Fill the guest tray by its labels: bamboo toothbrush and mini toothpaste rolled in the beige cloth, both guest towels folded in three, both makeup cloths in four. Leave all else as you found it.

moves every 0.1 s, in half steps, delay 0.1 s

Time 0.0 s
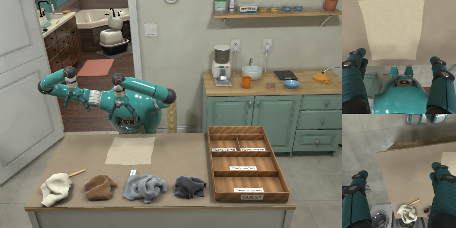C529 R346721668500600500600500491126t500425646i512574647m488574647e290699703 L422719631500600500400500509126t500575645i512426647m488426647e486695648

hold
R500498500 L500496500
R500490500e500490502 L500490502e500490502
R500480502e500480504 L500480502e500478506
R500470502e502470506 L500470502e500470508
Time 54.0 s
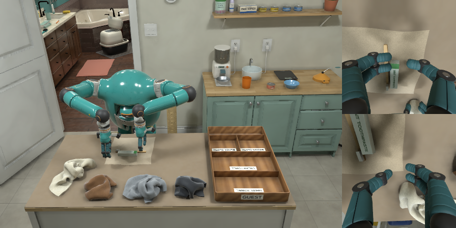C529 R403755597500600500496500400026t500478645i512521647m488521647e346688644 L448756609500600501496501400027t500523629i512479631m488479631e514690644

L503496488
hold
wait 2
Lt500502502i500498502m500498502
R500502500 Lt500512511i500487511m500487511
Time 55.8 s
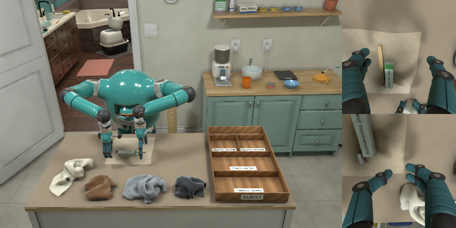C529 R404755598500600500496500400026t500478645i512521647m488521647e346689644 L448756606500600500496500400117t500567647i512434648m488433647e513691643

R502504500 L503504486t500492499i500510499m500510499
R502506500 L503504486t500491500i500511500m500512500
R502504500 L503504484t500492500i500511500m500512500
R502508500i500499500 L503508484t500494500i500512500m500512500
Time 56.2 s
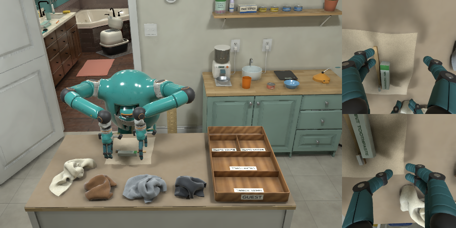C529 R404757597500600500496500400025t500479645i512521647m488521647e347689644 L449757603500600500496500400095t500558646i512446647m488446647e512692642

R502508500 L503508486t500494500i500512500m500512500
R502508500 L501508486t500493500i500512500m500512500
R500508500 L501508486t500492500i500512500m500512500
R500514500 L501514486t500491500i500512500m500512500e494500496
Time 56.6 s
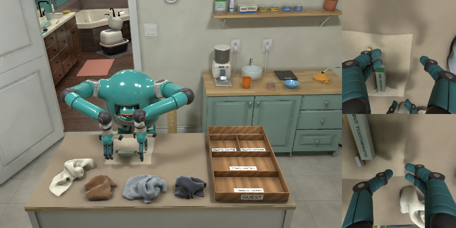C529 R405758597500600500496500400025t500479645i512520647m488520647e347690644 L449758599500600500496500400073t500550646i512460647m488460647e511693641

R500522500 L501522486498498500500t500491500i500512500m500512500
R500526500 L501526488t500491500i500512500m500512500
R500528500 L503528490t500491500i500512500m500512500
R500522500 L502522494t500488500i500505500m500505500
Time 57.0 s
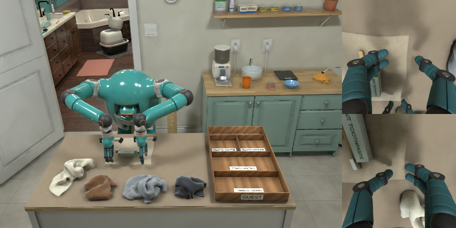C529 R405763597500600500496500400025t500479645i512520647m488520647e347691643 L450763597500600500497500400052t500541646i512472647m488472647e510694641

R500516500 L500516500t500488500i500506500m500505500
R500512500 L500512500t500488500i500504500m500504500
R500510500 L500510500t500494500i500502500m500501500
R500508500 L500508500t500493498i500507498m500507498
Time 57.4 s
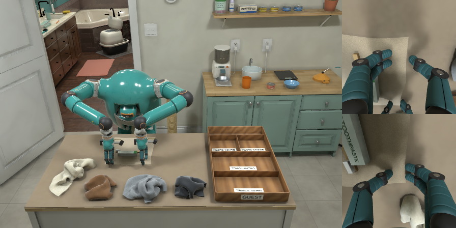C529 R405767597500600500496500400025t500479645i512520647m488520647e347694643 L450767596500600500497500400030t500526646i512479647m488479647e510696640

R500506500 L500506500t500496500i500501500m500501500
R500504500 Lt500494498i500504499m500504499
Lt500489497i500508498m500507498
Lt500499500i500501500m500501500
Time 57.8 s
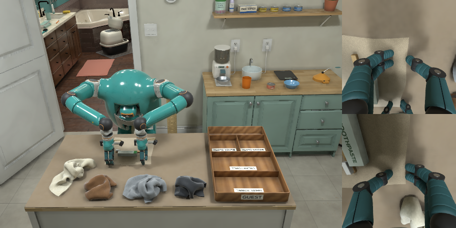C529 R405767597500600500496500400025t500479645i512520647m488520647e347694642 L450767596500600500497500400022t500521645i512482646m488482646e510697640

Li500497501m500497501
hold
Rt500501500i500498500m500498500 L500500502t500500501i500499501m500499501
R500504502t500506499i500495499m500495499 Lt500496499i500503500m500503500
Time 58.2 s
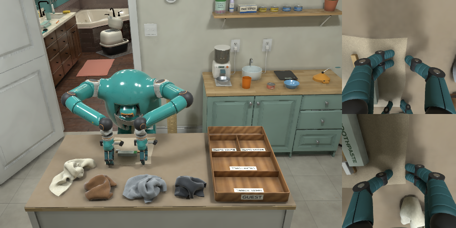C529 R405767597500600500496500400025t500479645i512520647m488520647e347694642 L450767596500600500497500400021t500521645i512483646m488482646e510697640

R500504504t500511496i500491497m500491497 L500502502t500499500i500499500m500500501
R500504504t500518493i500485495m500486495 L500502502t500494498i500504499m500504499
R498502502t500516493i500487495m500487495 L500502502t500499501i500501501m500501501
R498500502t500513494i500488496m500489496 L500502504t500498500i500502500m500502500
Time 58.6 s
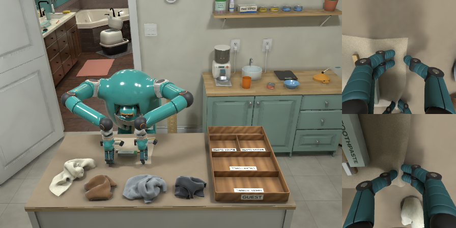C529 R405768598500600500496500400001t500492641i512510643m488510643e347694643 L450768597500600500497500400015t500517644i512485646m488485646e510697640

R500498502t500509496i500491497m500491497 Lt500493497i500506498m500507498
R500500502t500508497i500493498m500493498 L500502502t500500501i500500501m500500501
R500500504t500510496i500492497m500491497 L500502504t500493497i500505498m500505498
R500500504i500492497 Lt500487495i500511496m500510496
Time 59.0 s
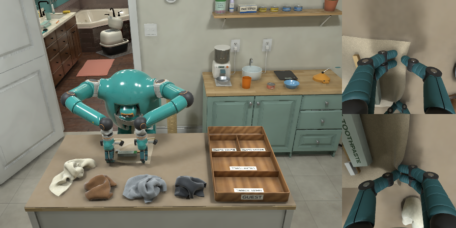C529 R405768599500600500496500400000t500495640i512506643m488507643e346694643 L450768598500600500497500400008t500513644i512489645m488489645e511697640

R500500504t500512495i500490496m500489496 L500502504t500479490i500516493m500516493
Rt500512494 Lt500484492
R500500502t500513493i500489495m500488495 L500500502t500489494i500510496m500510496
R500500504t500513493i500488495m500487494 L500500502t500490495i500510496m500509497
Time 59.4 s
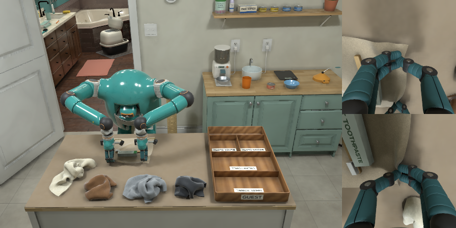C529 R405768599500600500496500400000t500495641i512506643m488507644e346694643 L450768598500600500497500400000t500501639i512497642m488498642e511697640

L500500502
R500502502t500514493 Lt500490495i500510496m500508497
Lt500489495m500509496
Ri500488495 Lt500489494i500511495
Rm500486494 Lt500488494
Rt500514492 Li500512494m500510495
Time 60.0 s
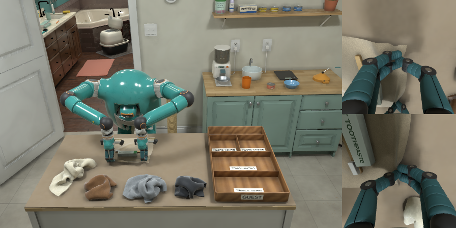C529 R405768600500600500496500400000t500496642i512505644m488507644e346694643 L450768599500600500497500400000t500501641i512498643m488499643e511697641

hold
Rt500515492 Lt500488493
Ri500487494
R500500502 L500498502
R500496502 L500494502
R500492504m500485493 L500490504m500510495
R500488506 L500488506t500488493
R500484506t500516491 L500484506
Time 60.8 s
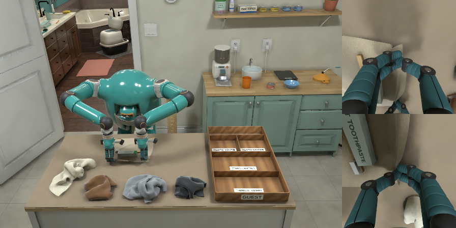C529 R405766601500600500496500400000t500496642i512504644m488507645e345693643 L450766599500600500497500400000t500501641i512498643m488500643e512696641

R500484506 L500482506m500510495
R500484506 L500484506
R500484506 L500486504t500488493i500513494
R500486506 L500488504
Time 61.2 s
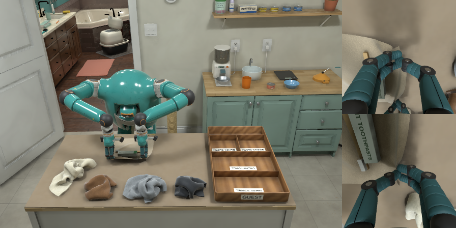C529 R405763602500600500496500400000t500496642i512504644m488507645e345691644 L450763601500600499497499400000t500500640i512498643m488500643e512694642

R500490506i500487493m500485493 L500490504m500510495
R500494504 L500494502
Re504490502 Lt500487493
hold
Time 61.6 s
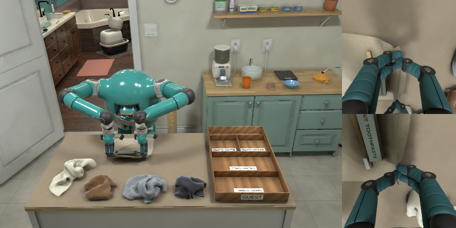C529 R405761603500600500496500400000t500496642i512504644m488507645e344690644 L450761601500600499497499400000t500500641i512498644m488500643e513693642

hold
Lt500487492i500513493m500511494
hold
hold
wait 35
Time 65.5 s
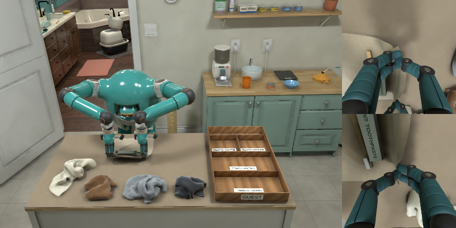C529 R405761603500600500496500400000t500496642i512504644m488506645e344689644 L450761601500600500497500400000t500500641i512498644m488500643e513693642

hold
hold
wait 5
R500496504494500500500 L500496506496500500500
R501494512490500501500 L499494514490500501500
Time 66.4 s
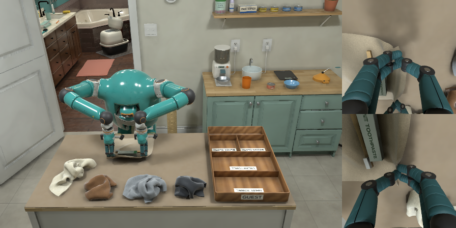C529 R405761603500600498496498400000t500496642i512504644m488506645e344688645 L450761602500600499497499400000t500500641i512498644m488500643e513693642

R501492518486500501500 L499492518486500501500
R502492520482500499500 L502492520484500501500
R502492522480500500500 L502490522480500502500
R502492524480500502500 L500490524478500500500
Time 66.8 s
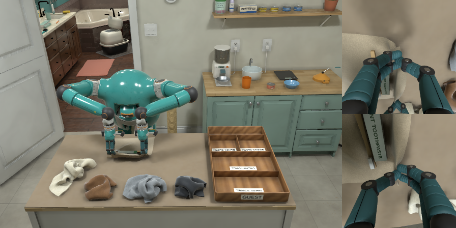C529 R406759607500599486496486401000t500496642i512504644m488506645e340684647 L450759606499599486497486401000t500500641i512498644m488500643e518691646

R502494524480500502500 L500494524480500500500
R500496522480500502500 L502498522480500502500e517488517
R500500520478500500500 L502502520478500502500i500514493
R502502522478500500500 L502504522478500500500
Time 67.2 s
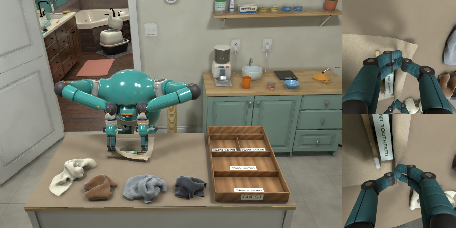C529 R406758611499596472496472404000t500496642i512504644m488506645e339680649 L450758610498596471497471404000t500500641i512498644m488501643e521689649

R502504520478500502500 L502504522478500500500
R500506520476500502500i500487494e510482505 L502506520478500502500t500487492
R502506520476500502500 L502506520478500502500
R502504520478500502500 L502506520478500502500
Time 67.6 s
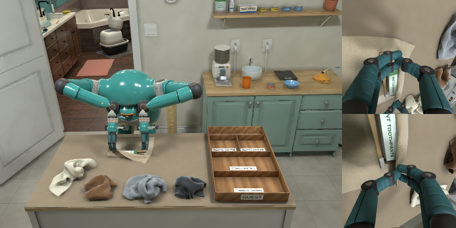C529 R406759616498588453496453412000t500496642i512504644m488506645e340676650 L451759615498588453498453412000t500500641i512498644m488501643e524690651

R502506520480500502500m500485493 L501508518478500500500
R501508516482500501500 L497508516480500502500e492502495
R501506512486500501500 L487508515486502503500e469460494
R501504508490500501500 L489506511492502501500e452412502
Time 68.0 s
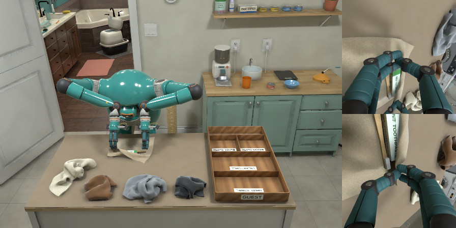C529 R406760619497581442497441419000t500496642i512504644m488506645e343676650 L450761618496581441498441419000t500500641i512498644m488501643e522687650

R498504506494500500500 L504502506494500498500e445394514
R498504506494500500500 L508500503e447404520
R500504506494500500500 L504500502e443418518
R500506506494500500500 L506502500500498500500e447436516
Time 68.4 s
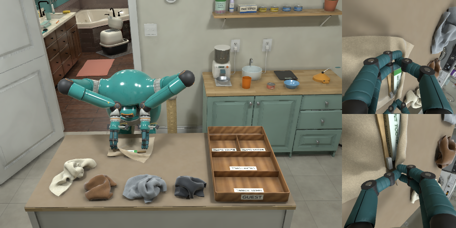C529 R406761620497578438497438422000t500496642i512504644m488506645e344677649 L450761619496579439498439421000t500500641i512498644m488501643e513671652

L506500500e469462512
hold
L500500500
hold
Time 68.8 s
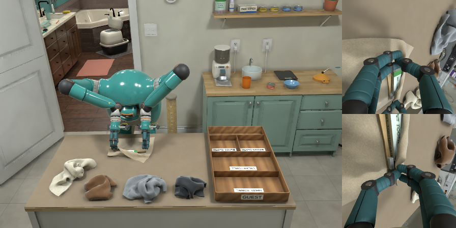C529 R406761621497577436497436423000t500496642i512504644m488506645e345677649 L451761619497579439498439421000t500500641i512498644m488501643e505662655

hold
hold
R500498494506500500500 L502496494504504498500t500491496i500510496m500507497
R499496488512500499500 L503494488510506495500t500489494i500511495m500509496e517500511
R497494482518500499500 L503490482514508493500t500494497i500507497m500504498e527504510
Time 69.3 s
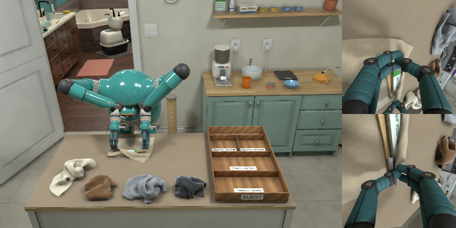C529 R406761620497580440497440420000t500496642i512504644m488506645e343677649 L451760618497581441495441419000t500500642i512498645m488500644e507662656

R496492478522500498500 L504488480517512493500t500504501i500499500m500496501e527506512
R498490476524500498500 L504488476519512493500t500512504i500491502m500489503e525506508
R498492476524500498500 L502488474521514492500t500511504i500492502e518512503
R498492476524500498500 L504488474523514490500t500512503i500491501m500488502e514514497
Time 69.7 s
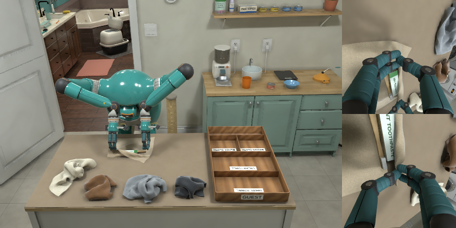C529 R406759616498588452496452412000t500496642i512504644m488506645e340676650 L452758613497588452486452413000t500505643i512494646m488496645e511663658

R496494476524500500500 L504490474521514490500t500506501i500495500m500494501e512518493
R498496478522500498500 L502490478519516493500t500505500i500495500m500495500e509522489
R498498480520500498500i500487493 L502492480519518493500t500504500i500496500m500496500e509524487
R498500480518500499500 L502492480516522493500t500504500m500496500e509528485
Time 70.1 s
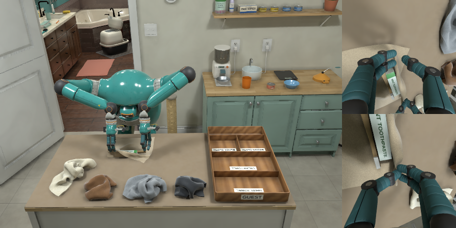C529 R405758611499595470496470405000t500496642i512504644m488506645e338679650 L452756608498595469472470409012t500515645i512486647m488486646e514668655

R499504482516500499500 L500494480512526493500t500504500i500497500m500496500e509530485
R499504482514500501500 L500496480510526495500e505528486
R499506482516500501500 L501496482510526495500t500503500i500497500m500497500e503526486
R499506482516500499500 L501496482512526493500
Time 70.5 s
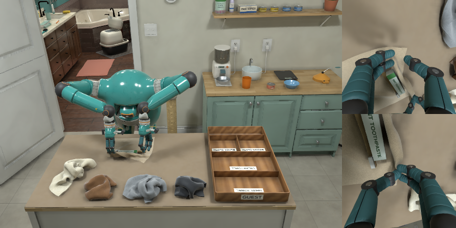C529 R405759607499598483496483402000t500496642i512504644m488506645e340682648 L453754604497597478453479414019t500519645i512483647m488482646e516674652

R499508484514500499500 L501496482512526493500t500502500i500497500m500497500
R499508486512500499500t500516491 L499496484510528495500
R499508486510500499500 L501496486510528495500t500502500i500497500m500497500
R499508488508500499500 L501496488512526493500m500498500
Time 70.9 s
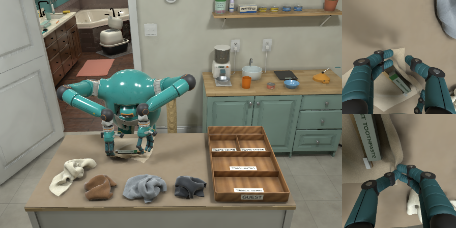C529 R405761604500600492496492400000t500496642i512504644m488506645e342686646 L453754601498599487436489424024t500521645i512480647m488480646e513676649

R497510488506500500500 L501496488510528495500t500503500i500497500m500497500
R497510490504500500500 L501498490508528497500m500498500
R499512492506500500500m500484492 L503498492506530498500t500503500i500497500m500497500
R500514494 L503496492506532498500
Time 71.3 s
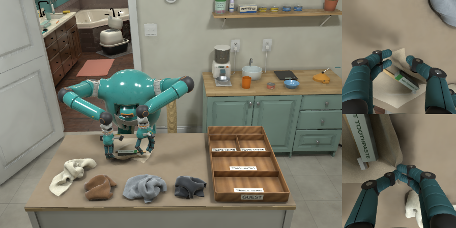C529 R404763602500600497496497400000t500496642i512504644m488506645e344689644 L453753599499600494420495440030t500524645i512477647m488477647e511678647

R500514494504500500500 L503496492506530498500t500503500i500497500m500498500
R500514494 L502496494506528498500
R500514494502500500500 L502496496504528500500m500499500
R500510494 L502498496504526500500
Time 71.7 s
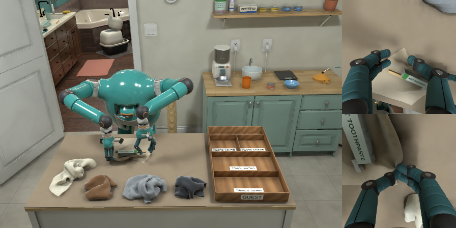C529 R404766601501600499496499400000t500496642i512504644m488506645e344691644 L454752597499600498410498457034t500527645i512475647m488475647e510679646

R500504494502500500500m500485492 L502500496504522498500
R499502492t500511495i500491496m500489495 L500500496502518498500
R499502492t500499500i500502500m500499499 L500500498500516500500e496496500
R499500492t500489503i500510502m500507501e506498500 L500500500500516500500
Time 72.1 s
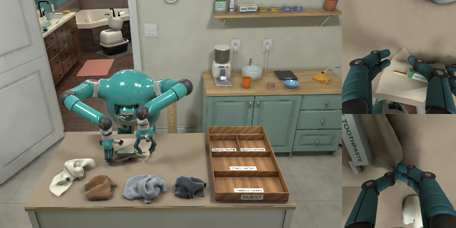C529 R404767599501600500496500400000t500496642i512504645m488506646e345693643 L454752597500600500404500472035t500527645i512474647m488475647e510681645

R499498490t500489503i500509502e508496499 L500500500500514500500
R501500492t500483503i500514501m500513501 L500500498500514500500
R502502494t500493502i500506501m500506501 L500500498500512500500
R500500496t500491500i500508500m500508500 L500502500500512500500
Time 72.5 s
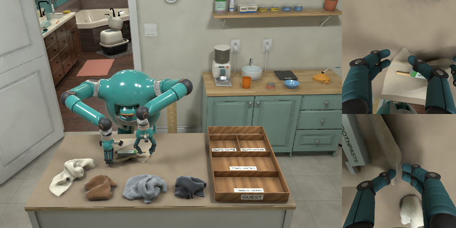C529 R404767597501600500496500400015t500483645i512515646m488515646e347693643 L454752596500600500401500483035t500527645i512474647m488475647e509680645

R498498498i500504500m500504500 L500502500500512500500
R498492498t500491500i500506500m500506500 L500500498500514500500
R498482500t500496500i500504500 L500500498500514500500
R498472500t500497500i500504500m500505500 L502500498500514500500
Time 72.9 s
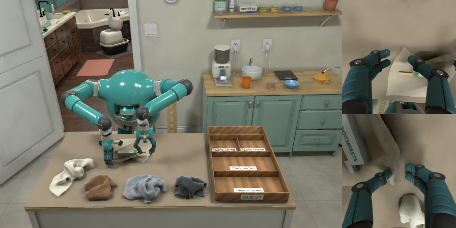C529 R404766597501600500496500400029t500475645i512521647m488521647e347693643 L454752596500600500400500493035t500527645i512474647m488475647e509681645

R496468500i500504500m500504500 L502498498500512500500
R498470500t500499500 L502498498500510500500
R498476502 L502500498500508500500
R498486500
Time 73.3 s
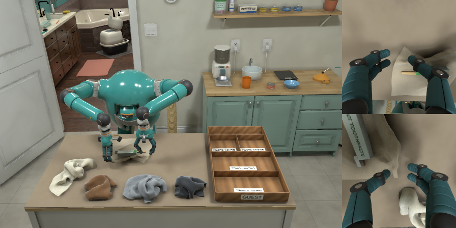C529 R404759597501600500496500400035t500474645i512526647m488525647e346690644 L454752596500600500400500502035t500527645i512474647m488475647e510681645

R500496500
hold
hold
R500500500
R500490500e496506498 L500490500e506504500
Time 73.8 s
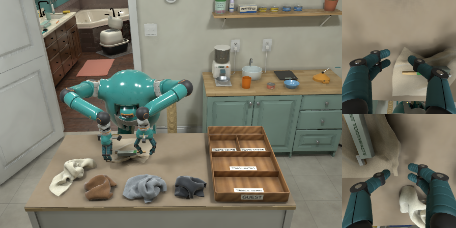C529 R403758597501600500496500400035t500473645i512526647m488526647e346689644 L454752596500600500400500503035t500527645i512474647m488475647e510682645

R500474498498500500500e492514497 L500474500498500500500e512504497
R498460498e492508497 L500458500e510496499
R498450500e496504500 L498448500e506492500
R500446500e500496502 L500446502500500500500e504486500
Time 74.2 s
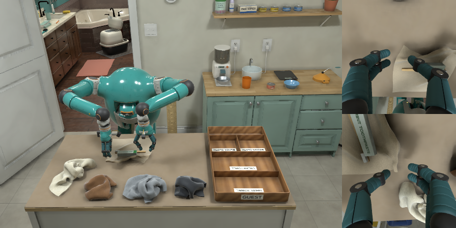C529 R403750597500600499496499400036t500473645i512526647m488526647e344691644 L454743596500600499400500503035t500527645i512474647m488475647e512681644

R500446498498500500500e506482506 L500448500e502474504
R500454500e507480508 L500454500e498470504
R500456500e509478509 L500454500498500500500e496468506
R500456502e513476511 L500454500e497468508
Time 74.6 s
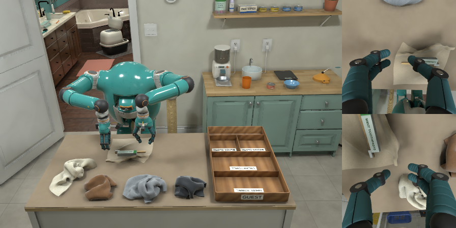C529 R403739597501600498496498400036t500473645i512526647m488526647e345687645 L454733596500600498400500503035t500527645i512474647m488475647e511677645

R500456500e515478513 L500456500e493468509
R500462500e519482515 L500462500e491472509
R500478500e521490518 L500478500502502500500e487478509
R500496500502500500500e521506514 L500498500504500500500e488494505
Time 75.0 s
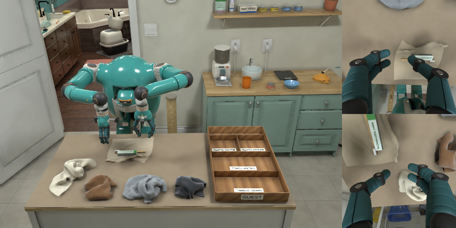C529 R403730597500600498496499400036t500473645i512526647m488526647e348682648 L454724596500600498400500503035t500527645i512474647m488475647e510670647

R500510500e514518505 L500510500e494510500
R500512502502500502500e504518498 L500512500502500500500
Re500502498
R500492500
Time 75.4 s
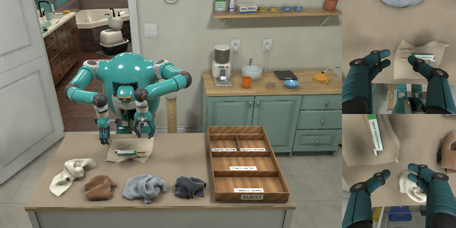C529 R403732597500600501496501400036t500473645i512526647m488526647e351685650 L454726596500600500400500503035t500527645i512474647m488475647e508670647

hold
R498500502500504500500 L500500504
R498502506500508500500 L501504510
R499504512500512500500 L499508516
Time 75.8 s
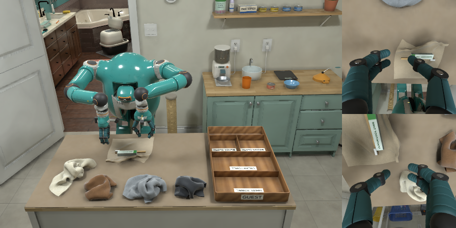C529 R403731598500600500493500400036t500473645i512526647m488526647e350685650 L454725597500600500400500503035t500527645i512474647m488475647e509670648

R499508518500516500500 L498510520
R500508520500518500500 L498512522500498500500
R500508522500520500500 L498514526
R498510524500522500500 L498516528
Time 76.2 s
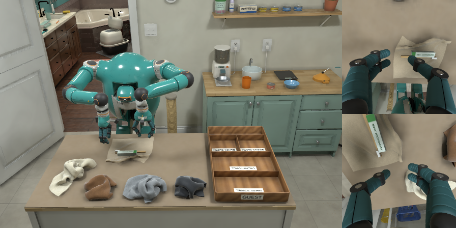C529 R403733601500600500482500402036t500473645i512526647m488526647e348687650 L454728601500600500400500502035t500527645i512474647m488475647e511671649

R498512526500524500500 L498518530500498500500
R498512528500526500500 L498520532
R498512528500528500500 L499520534
R498512528500528500500 L499522534500498500500
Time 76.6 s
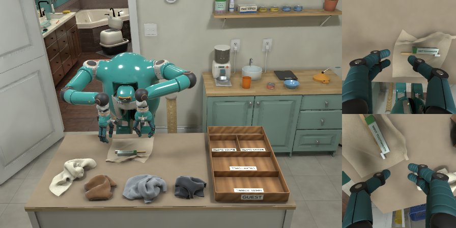C529 R402736607500600500463500407036t500473645i512526647m488526647e344690651 L453732608500600500400500501035t500527645i512474647m488475647e515672650

R498514530500528500500 L497522534
R498516532502528500500e480510505 L495522537
R498514532500530500500 L497524538
R501514534500530500500 L497524538500498500500
